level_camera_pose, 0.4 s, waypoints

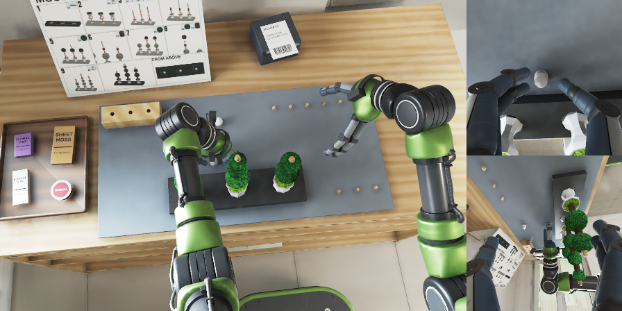R 208 837 373, -50 86 -3, 5 0 -100, 126, tips 0 -73 145, 12 72 146, -12 72 147. L -54 1042 354, 0 100 0, 100 0 -7, 38, tips 0 28 145, 12 -27 147, -12 -27 146. Camera 1082, -1 94 33, 100 1 0
R552709343450586497505500400126t500500500i500500500m500500500 L486761338500600500600500493038t500500500i500500500m500500500

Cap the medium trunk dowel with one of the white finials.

R563719348450586495510500401126i500501500m500501500 L486762338500600500600500493038
